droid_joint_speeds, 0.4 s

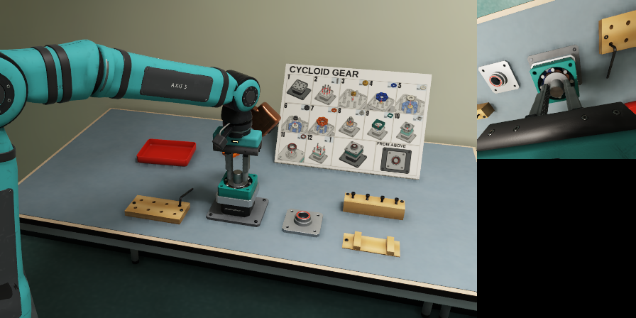R joints 39 4 107 0 69 -33, 541 -391 107, 0 0 -100, 11 99 0, 28. Camera -499 -557 749, 86 14 -49, 15 -99 -1

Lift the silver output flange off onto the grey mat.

[0.00, 0.00, -0.01, 0.00, 0.01, 0.00, 0.92]
